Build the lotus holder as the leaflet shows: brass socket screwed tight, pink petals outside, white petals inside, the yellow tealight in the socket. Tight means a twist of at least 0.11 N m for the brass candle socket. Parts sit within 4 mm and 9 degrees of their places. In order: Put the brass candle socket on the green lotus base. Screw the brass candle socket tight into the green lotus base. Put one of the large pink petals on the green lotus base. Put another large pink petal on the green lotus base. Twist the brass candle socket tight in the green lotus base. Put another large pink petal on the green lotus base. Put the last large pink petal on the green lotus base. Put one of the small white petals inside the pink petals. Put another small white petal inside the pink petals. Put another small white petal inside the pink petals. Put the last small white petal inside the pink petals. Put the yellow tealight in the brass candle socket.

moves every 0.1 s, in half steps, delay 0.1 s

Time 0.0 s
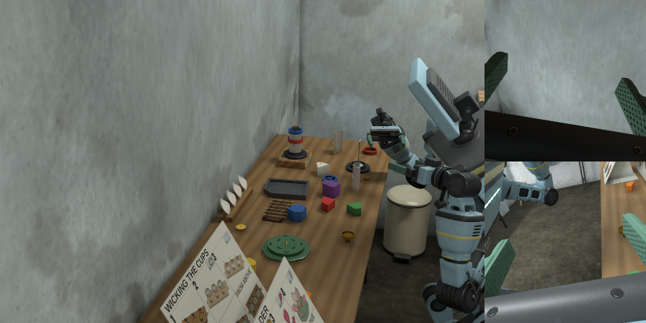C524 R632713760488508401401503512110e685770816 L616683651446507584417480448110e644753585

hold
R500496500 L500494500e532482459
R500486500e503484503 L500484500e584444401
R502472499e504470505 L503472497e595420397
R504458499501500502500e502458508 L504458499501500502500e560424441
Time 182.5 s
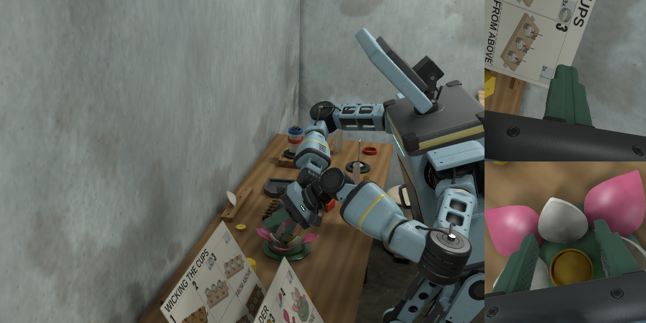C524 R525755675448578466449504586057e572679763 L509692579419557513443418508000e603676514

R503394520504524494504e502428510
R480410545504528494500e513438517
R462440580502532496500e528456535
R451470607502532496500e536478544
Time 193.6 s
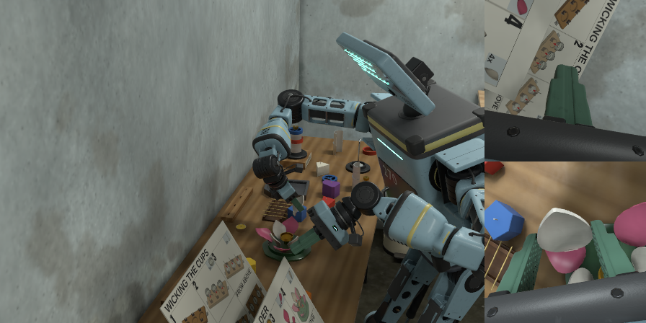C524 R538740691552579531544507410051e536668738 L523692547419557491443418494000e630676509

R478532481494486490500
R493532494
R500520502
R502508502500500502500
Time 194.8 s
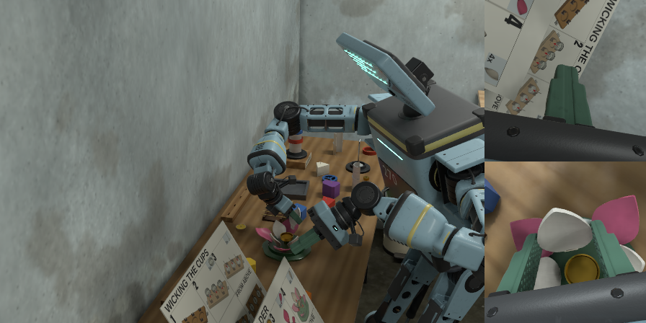C524 R540750686552578534553501415051e534675733 L523692547418557491443418494000e630676509

R500536500
R500526500e499506494
R500512500498500502500
hold
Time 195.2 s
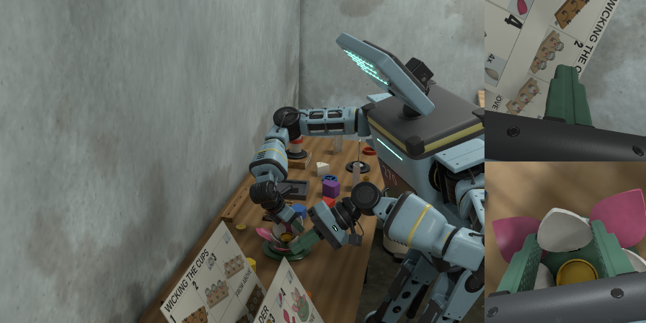C524 R540757686552578533553500415051e534677732 L523692547418557491443418494000e630676509

hold
hold
R500502500
R500504498502500500500
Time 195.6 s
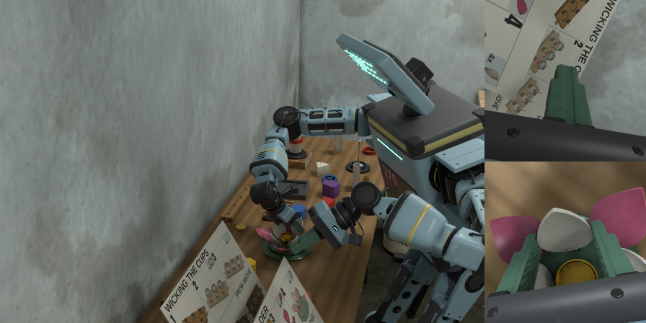C524 R540757686552579533553500415051e534677732 L523692547418557491443418494000e630676509

R501504496
R500504498502500500500
R500506500
R500506502
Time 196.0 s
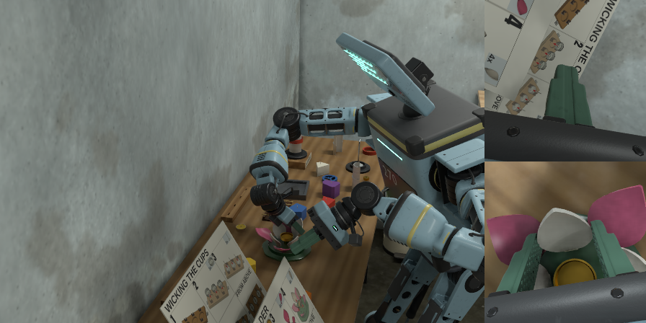C524 R540758685552578534553501415051e534678731 L523692547418557491443418494000e630676509

R500506502
R500506500
R500506500
R500506500
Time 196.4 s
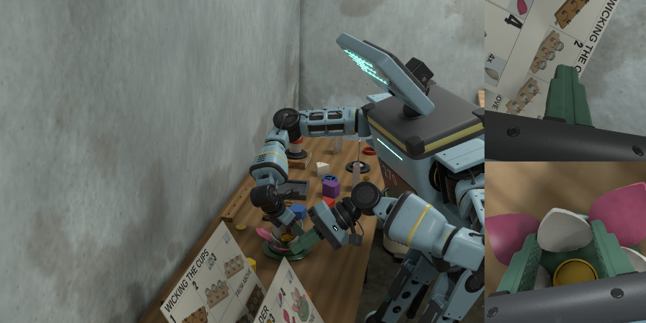C524 R540759685552578534553501415051e534679731 L523692547418557491443418494000e630676509

R500508500
R500512500
R500512500
R500512500
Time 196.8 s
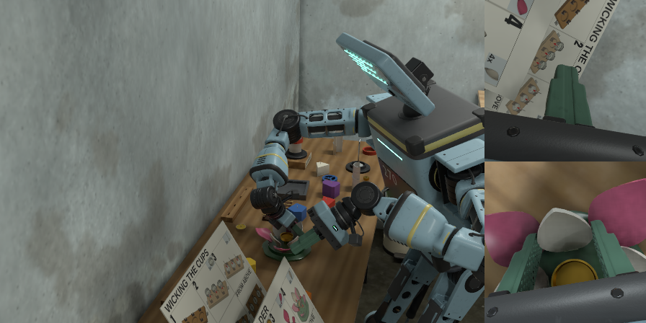C524 R540762685552578534553501415051e534680730 L523692547418557491443418494000e630676509

R500512500
R500510500
R500500500
hold
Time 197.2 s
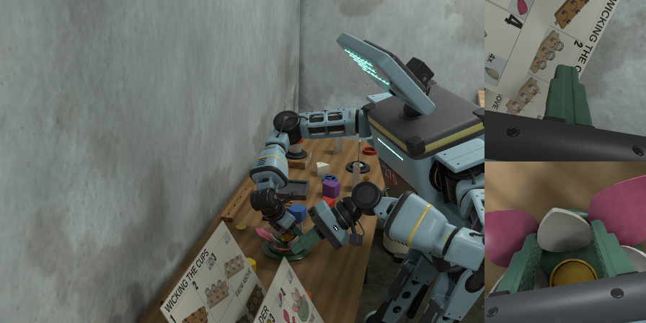C524 R540762685552578534553502415051e534681730 L523692547418557491443418494000e630676509

hold
hold
hold
hold
R500500502500500500515
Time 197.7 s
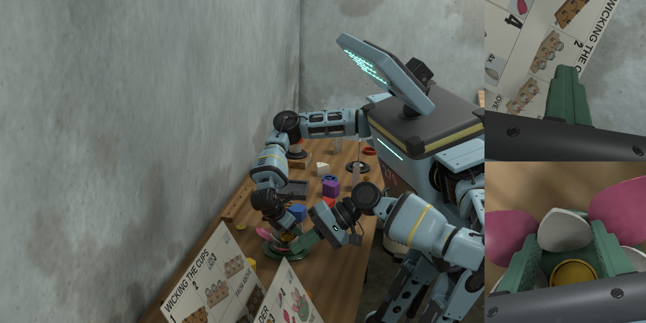C524 R540762685552578534553501415052e534681730 L523692547418557491443418494000e630676509

R500500502500500500506
R500500500
hold
R497494497
